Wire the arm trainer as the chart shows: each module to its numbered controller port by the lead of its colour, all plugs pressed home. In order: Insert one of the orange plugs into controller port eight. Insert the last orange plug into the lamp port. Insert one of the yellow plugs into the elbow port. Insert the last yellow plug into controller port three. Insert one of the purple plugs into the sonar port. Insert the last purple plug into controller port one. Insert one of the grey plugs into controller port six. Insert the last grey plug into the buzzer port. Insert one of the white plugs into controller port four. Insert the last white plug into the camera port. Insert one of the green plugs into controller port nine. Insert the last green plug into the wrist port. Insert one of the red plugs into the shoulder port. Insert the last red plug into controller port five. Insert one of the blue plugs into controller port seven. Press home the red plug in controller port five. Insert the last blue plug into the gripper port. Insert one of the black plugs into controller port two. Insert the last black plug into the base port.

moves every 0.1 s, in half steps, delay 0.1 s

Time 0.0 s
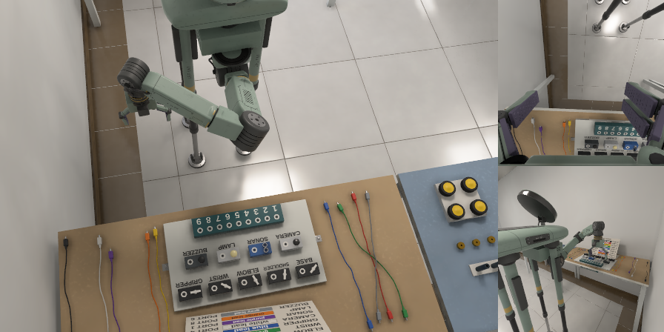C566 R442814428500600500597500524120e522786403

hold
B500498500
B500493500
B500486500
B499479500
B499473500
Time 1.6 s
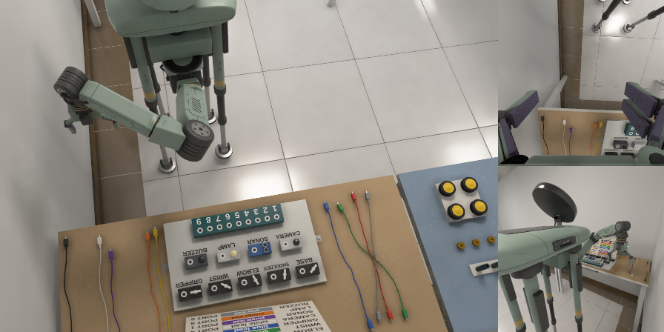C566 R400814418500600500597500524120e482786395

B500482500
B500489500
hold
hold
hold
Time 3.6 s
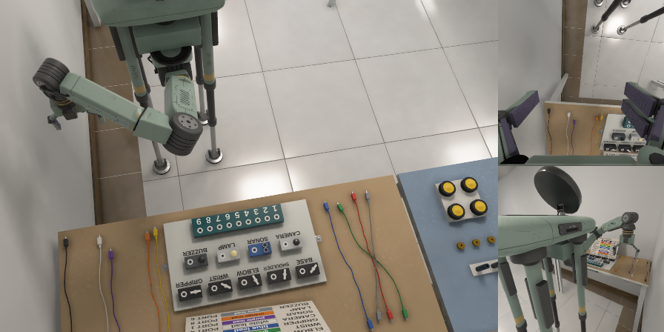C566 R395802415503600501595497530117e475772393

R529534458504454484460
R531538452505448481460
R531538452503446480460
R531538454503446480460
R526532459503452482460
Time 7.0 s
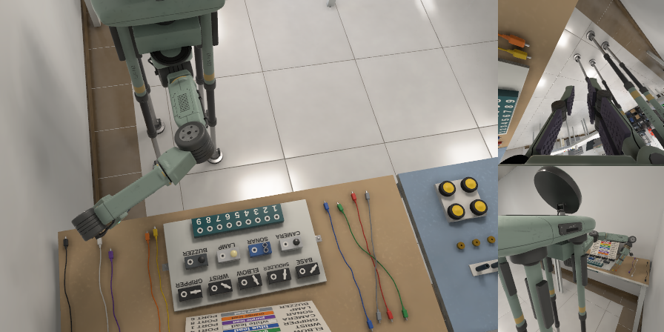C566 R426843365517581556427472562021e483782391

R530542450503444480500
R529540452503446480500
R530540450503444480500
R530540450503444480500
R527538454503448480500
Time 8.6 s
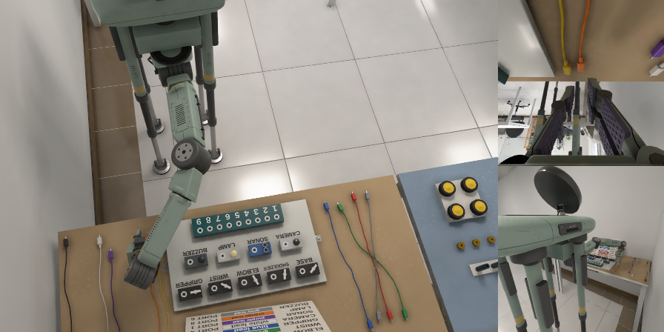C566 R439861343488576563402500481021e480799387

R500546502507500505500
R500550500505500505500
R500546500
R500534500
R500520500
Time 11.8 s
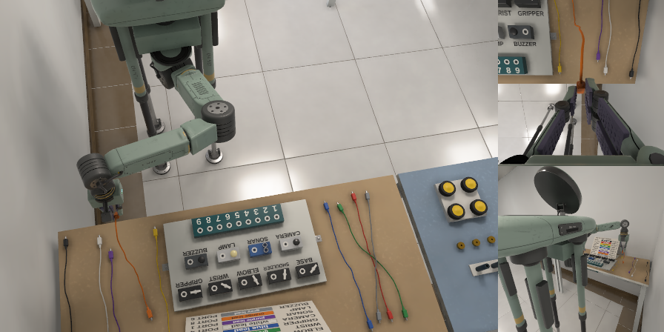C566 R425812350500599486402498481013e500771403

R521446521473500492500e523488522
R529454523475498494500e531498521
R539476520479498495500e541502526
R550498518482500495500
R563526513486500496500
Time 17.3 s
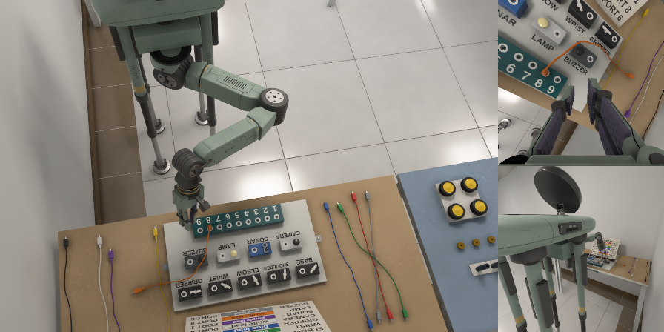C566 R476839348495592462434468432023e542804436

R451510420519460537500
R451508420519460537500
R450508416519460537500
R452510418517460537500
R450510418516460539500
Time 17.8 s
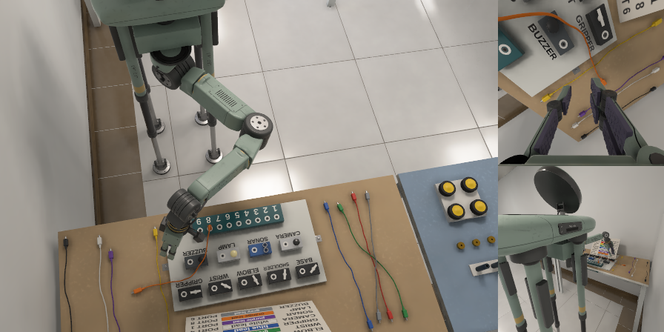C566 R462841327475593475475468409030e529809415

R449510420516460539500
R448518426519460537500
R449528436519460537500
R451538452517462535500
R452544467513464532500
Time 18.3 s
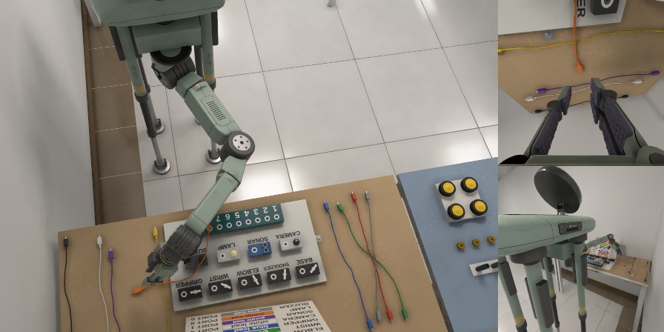C566 R448847308452585478518485403030e514815402

R459544480512468528500
R469536489509476520500
R481524495504486513500
R490512499501494506500
hold
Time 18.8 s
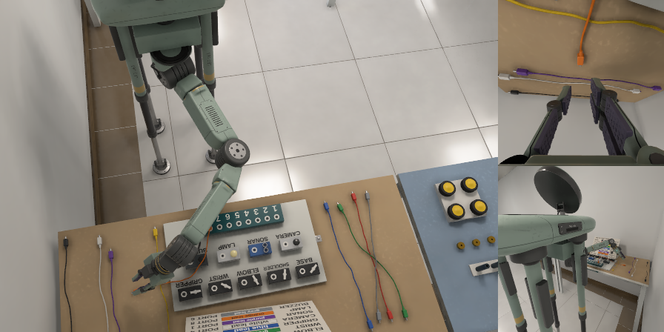C566 R440856304442577474540500409030e511825401

hold
R498520500498502502500
R496538499495504503500
R496554497495506505500
R496556497495506505500
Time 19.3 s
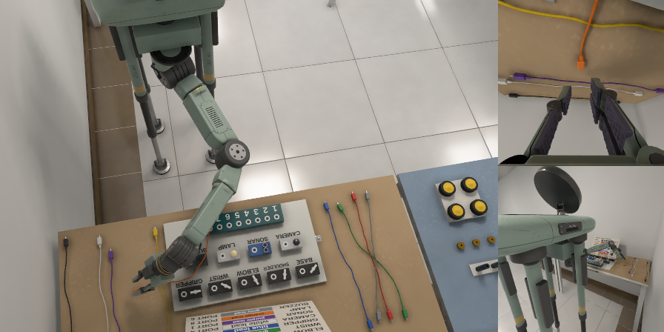C566 R439861304440575474539499408030e511829402

R496554499495504503500
R498544500
R500534500
R500524500
R500512500
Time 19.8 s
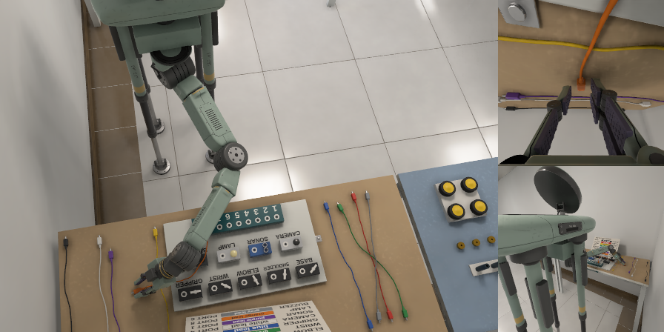C566 R438873303437573473537498407030e509836404

R500504500
R500504500500500500470
hold
hold
hold
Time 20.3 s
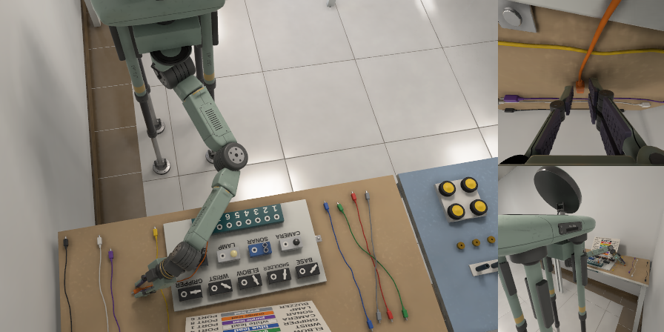C566 R439874303437573472537497407020e509837404

hold
hold
hold
hold
hold
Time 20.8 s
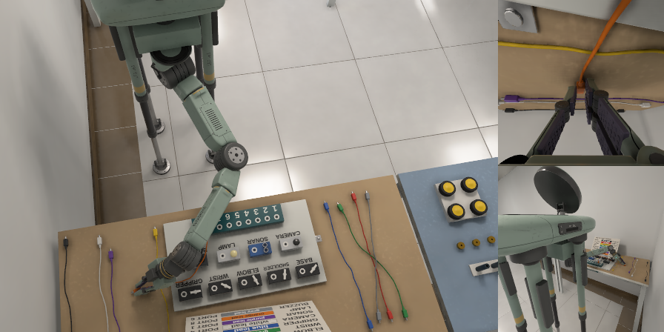C566 R438874303437573473537497407013e509837404

hold
R504478503499504496500
R512452504496510489500
R524428504489516480500
R531420507484524473500
R539418508483530465500
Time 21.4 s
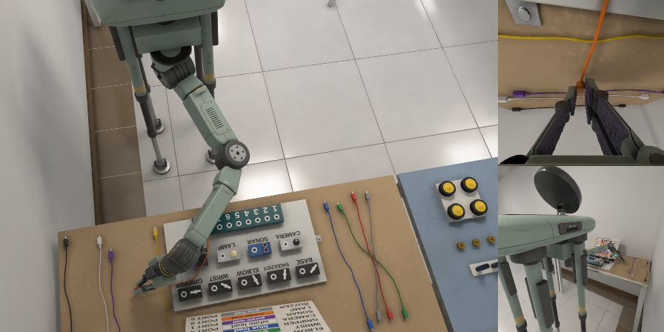C566 R441865304442577474530490405013e511831403

R545418509480534461500e509426491
R550422516478536458500e516432502
R553434526478536458500e524442514
R557448537478536458500
R561464550478536456500
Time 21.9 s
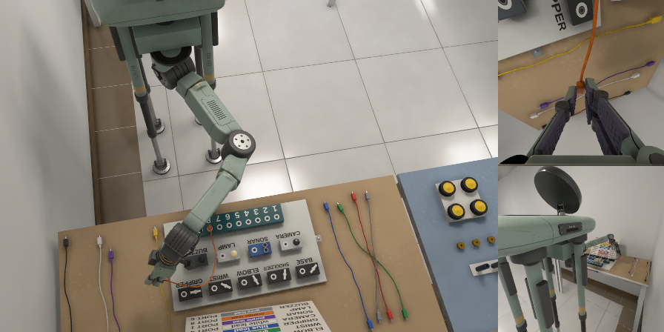C566 R453845308463589472493468406013e516813403

R564478558480534459500
R567482567478536458500
R566486571478536458500
R568488571478536458500
R568488571480536459500
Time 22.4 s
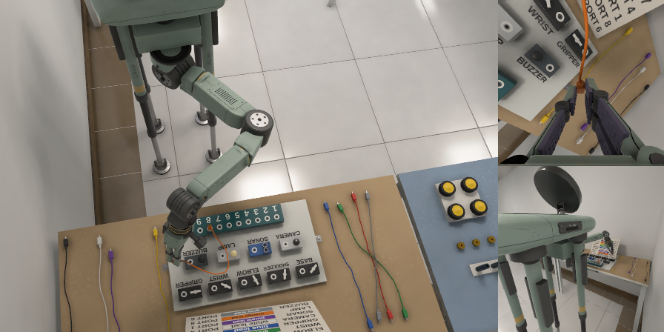C566 R470838324488591460450460423013e531804418

R567488569480536457500
R564494560480536459500
R565502550480536459500
R564518530480534461500
R563534509478534460500
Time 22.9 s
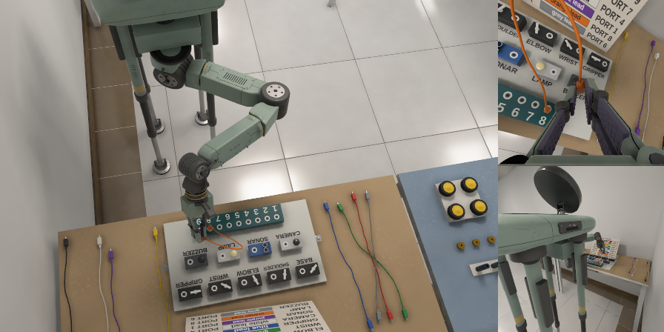C566 R488836340506582444416474453013e544800441

R554550488481530465500
R547558473484526469500
R533554467489516480500
R523546469494510489500
R511528479497504495500
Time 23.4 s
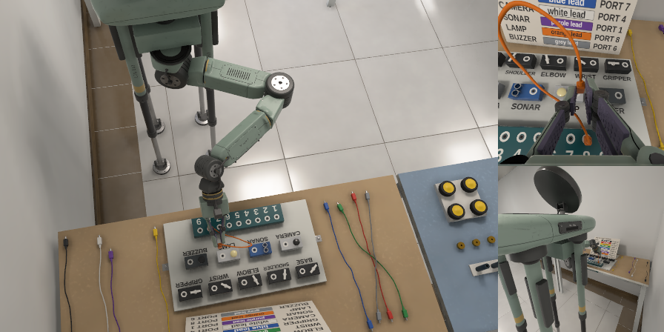C566 R501848337513570429402496479013e548807453

R505514491498502498500
hold
hold
hold
hold
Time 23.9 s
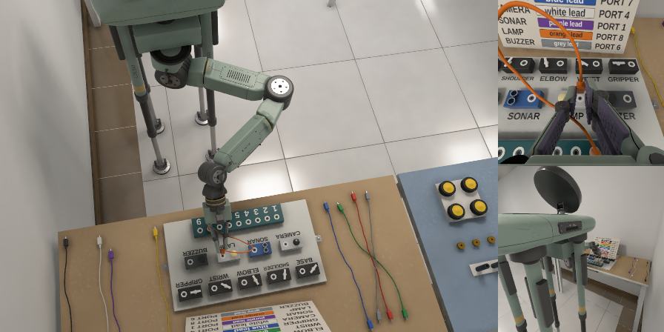C566 R503852335513568428402498481013e548810452

R500524500500500502500
R500546500
R500548500
R500534500
R500522500500498502500
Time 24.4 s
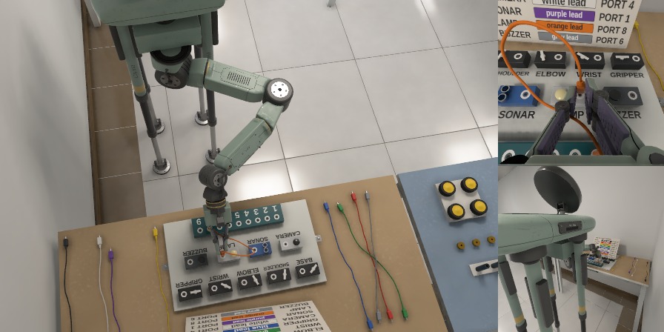C566 R503859335512568428402497481013e548815453

R500520500
R500518500502500500500
R500520500
R500524498504500501500
R500526498
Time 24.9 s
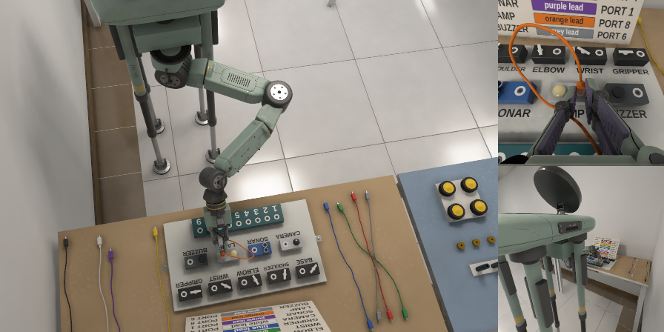C566 R503863335512568428402497481013e548818453

hold
hold
hold
R500508500502500500500
R500502500500500500510
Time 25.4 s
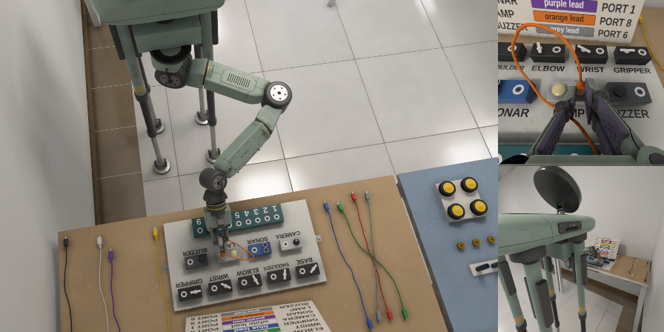C566 R503864335512568427402497481013e548819453

R500500500500500500507
hold
R500498500
R499494504502500500500
R497476520504500501500e505474509
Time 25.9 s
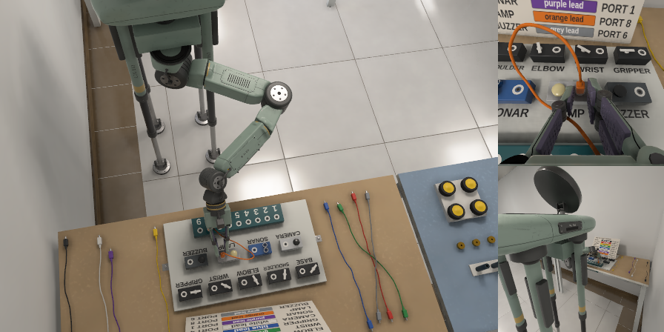C566 R503864335512567427402497481020e548819453

R492454537506500501500e509454520
R487434549512500502500
R480424552522500503500
R469424544533500507500
R455430532543500509500
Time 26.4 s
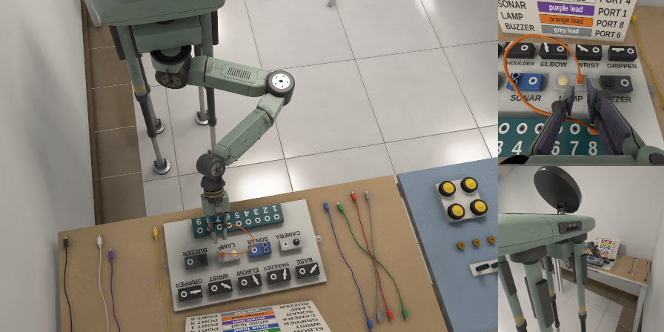C566 R501851344511574434402497480020e549807456

R437448519553502510500
R420468508559502511500
R405490500561502511500
R396506494563502511510
R396516494561500511500
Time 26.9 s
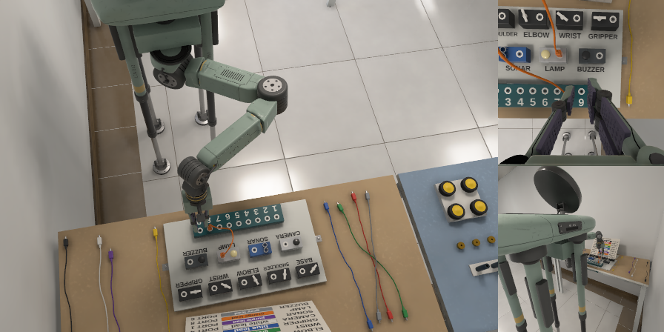C566 R483840349503597474402498480020e539789434

R396520494561500511500
R406532494559502511500
R414544495561502511500e393524401
R428558495559500511500e391520415
R442562493551500508500e395524432
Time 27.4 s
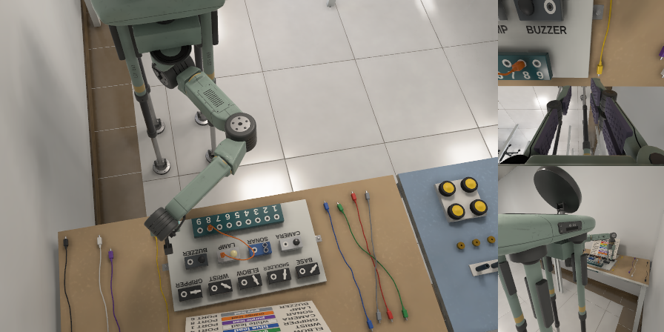C566 R457847348493595531402499480030e513793403

R456560493543500509500e407538446
R470548496531500507500e427532463
R484530498518500503500e453518479
R494512499506500501500e479502491
R498502500502500500500e492500497
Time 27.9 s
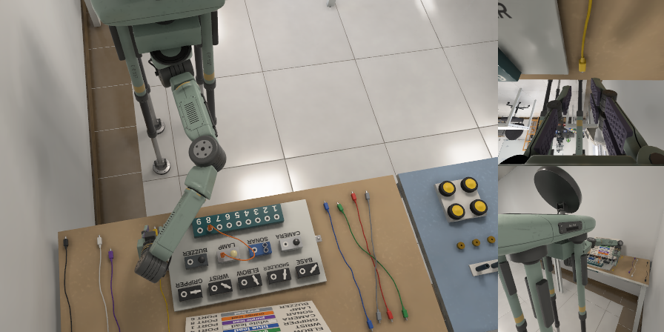C566 R447860346488577562402500480030e491800390

hold
hold
hold
R500520502502500502500
R500542502505500505500
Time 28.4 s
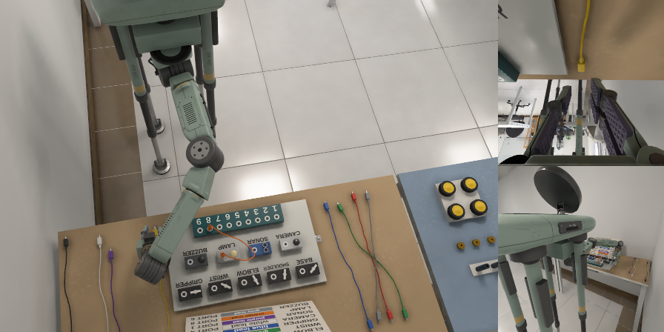C566 R446861346488576563402500481030e490800389

R500552502507500505500
R500548502
R500540502502500502500
R500526500
R500514500
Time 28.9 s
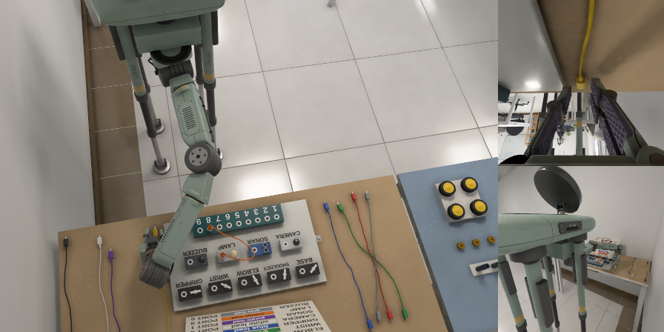C566 R446872347485573566402498480030e488808388

hold
R500502500500500500470
hold
hold
hold
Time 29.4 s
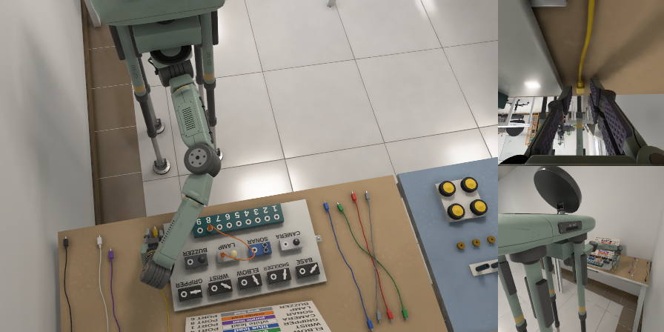C566 R446874347484573566402497481025e488809388

R504502501500500498500
hold
hold
hold
hold
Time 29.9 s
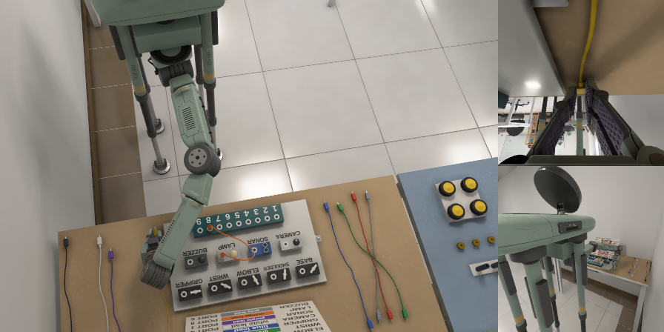C566 R446874347485573566402497481013e488809388

hold
R496474501494500499500
R488442502486500496500
R477412503475500494500
R469398503467500493500
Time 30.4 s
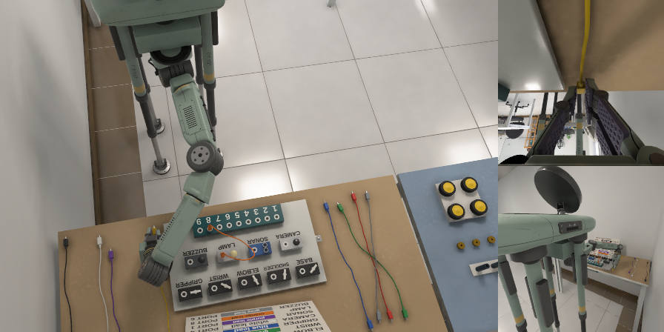C566 R445868347486576563402498481013e491804389

R461392504459498492500
R455388503453498491500
R453386505451500491500e518406539
R453386505451500491500e515438533
R453386503451500491500e511464522
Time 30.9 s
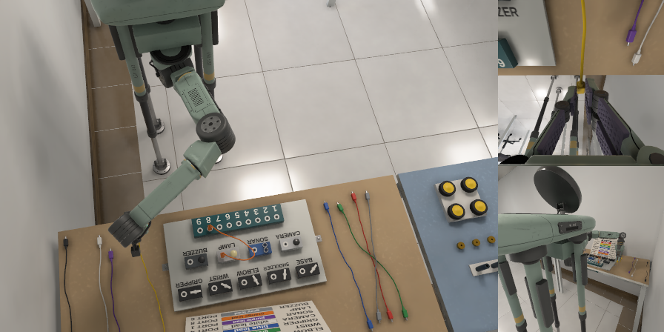C566 R435840348493596529402499481013e499777398

R459390504453500489500e502480510
R469396507455500489500e501484508
R480406511459498492500e504478513
R498422516465498493500e511476520
R511436518469500493500e519488519
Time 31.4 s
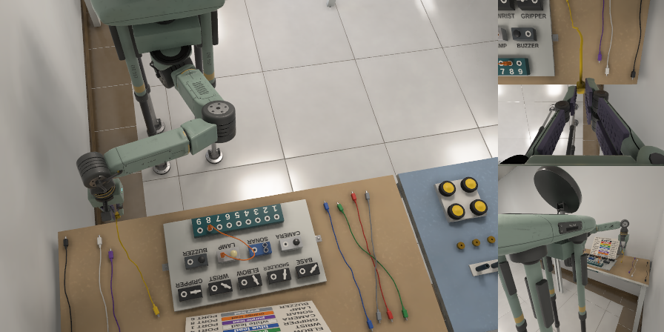C566 R425811350502599486402499481013e500770403

R523446520473500494500e527490522
R534454517477500494500
R545472509481500495500
R557492496484500496500
R576514479488500496500
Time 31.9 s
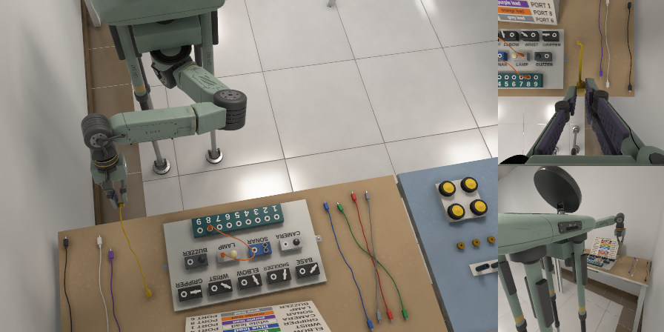C566 R432798354507592462402500481013e509766411

R590532469494500497500
R599546460496500499500
R604552457496500499500
R602552457496500499500
R604554457
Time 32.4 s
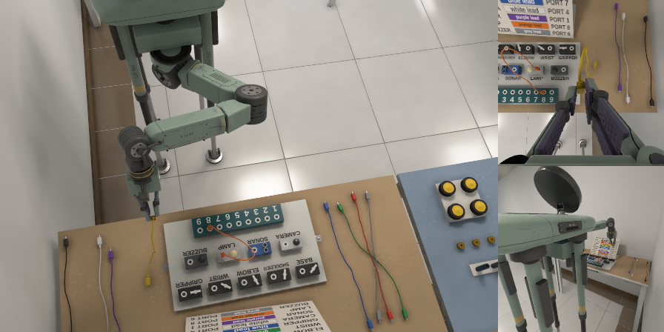C566 R456806346509589456402500481013e525775420

R604552457496500497500e546556533
R606554455494500497500e540554532
R604554457
R604554457496498499500
R602552457494500499500
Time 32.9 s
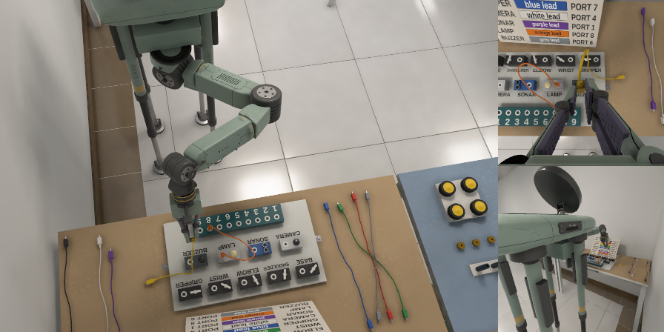C566 R484821334509588453402501481013e536788429

R602554455492500499500
R600560456486500498500
R594566455481500495500
R578570455473500494500
R563572455469500493500
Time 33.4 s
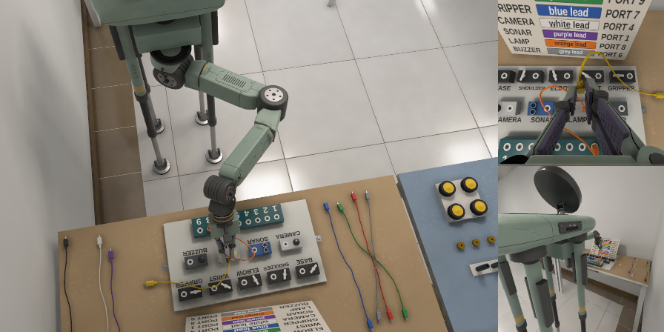C566 R510836323511583445402500481013e542801436

R542564460470500496500
R525550465474500496500
R511528479484500498500
R503514490492500499500
hold
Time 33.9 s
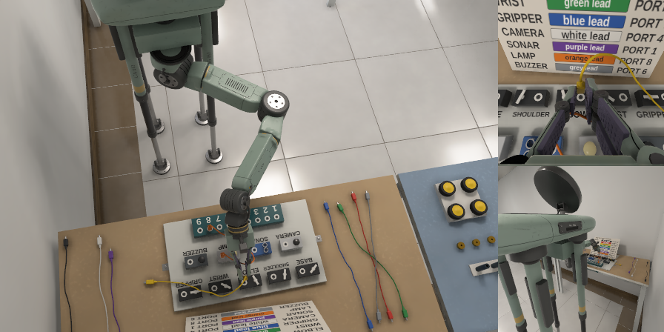C566 R521851313514569428402500481013e544817442

hold
hold
hold
R500524498500500502500
R500546498
R500548498498500502500
